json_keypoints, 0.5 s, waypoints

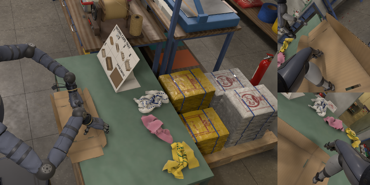R 574 -180 934, -8 0 -100, 100 3 -8, 96, tips 15 -12 123, 21 105 124, 4 106 125, -12 107 122, -28 105 102. L 503 57 855, 2 -3 -100, -8 100 -3, 96, tips 15 12 122, 21 -106 124, 4 -107 125, -13 -107 122, -28 -104 102. Base. Camera 313 -1116 2270, 33 62 -72, 93 -36 11
{"right": {"points": [582.8, -180.1, 1054.0, 516.0, -181.4, 938.7, 631.6, -178.1, 930.0], "thumb": [15.0, -12.5, 122.9], "index": [21.1, 105.5, 124.3], "middle": [4.3, 106.1, 125.0], "ring": [-12.4, 106.8, 121.6], "little": [-28.3, 104.6, 102.1]}, "left": {"points": [501.5, 61.0, 974.6, 498.5, 115.2, 852.9, 508.3, -0.3, 856.4], "thumb": [15.2, 12.1, 122.3], "index": [21.1, -106.0, 124.1], "middle": [4.4, -106.7, 125.0], "ring": [-12.5, -106.9, 121.6], "little": [-27.9, -104.4, 102.2]}, "base": [0.0, 0.0, 0.000]}

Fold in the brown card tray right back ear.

{"right": {"points": [577.1, -192.9, 1007.2, 510.2, -194.6, 892.0, 625.9, -191.6, 883.2], "thumb": [15.1, -12.6, 123.1], "index": [21.0, 105.6, 124.5], "middle": [4.3, 106.2, 125.0], "ring": [-12.4, 106.1, 121.9], "little": [-28.5, 104.7, 102.0]}, "left": {"points": [499.5, 64.1, 957.9, 494.6, 114.8, 836.6, 503.2, 7.3, 839.3], "thumb": [17.0, 7.9, 122.6], "index": [21.1, -105.6, 124.2], "middle": [5.5, -100.9, 128.0], "little": [-28.2, -104.4, 102.2]}, "base": [0.0, 0.0, -0.001]}
